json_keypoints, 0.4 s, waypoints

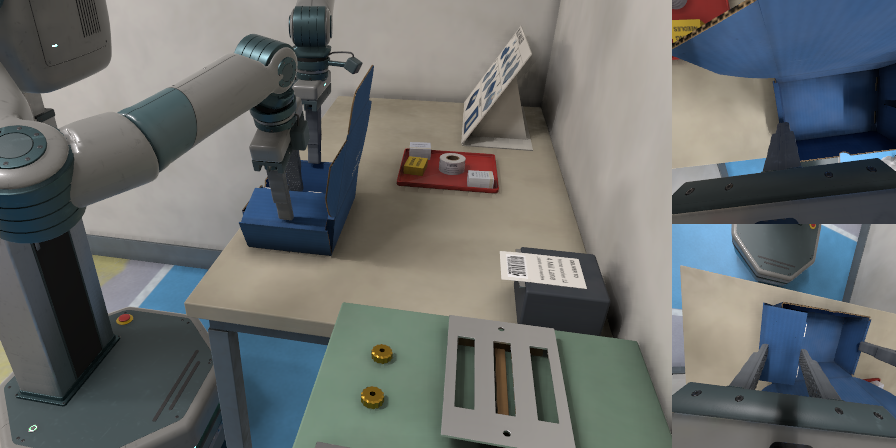R 551 -108 884, 0 31 -95, 1 95 31, 58. L 537 114 868, 0 0 -100, 1 -100 0, 0. Base. Camera 805 -910 1313, -18 85 -50, 98 21 -1
{"right": {"points": [550.9, -145.7, 998.1, 550.6, -145.0, 871.9, 551.1, -71.1, 896.3]}, "left": {"points": [537.7, 114.3, 988.1, 537.5, 103.9, 868.2, 537.4, 123.9, 868.1]}, "base": [0.0, 0.0, 0.000]}

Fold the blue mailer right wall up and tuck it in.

{"right": {"points": [549.9, -193.2, 1004.3, 550.6, -182.4, 875.3, 551.1, -96.1, 918.8]}, "left": {"points": [538.3, 115.0, 982.2, 538.3, 104.9, 862.3, 538.1, 124.9, 862.2]}, "base": [-0.1, -0.1, 0.000]}
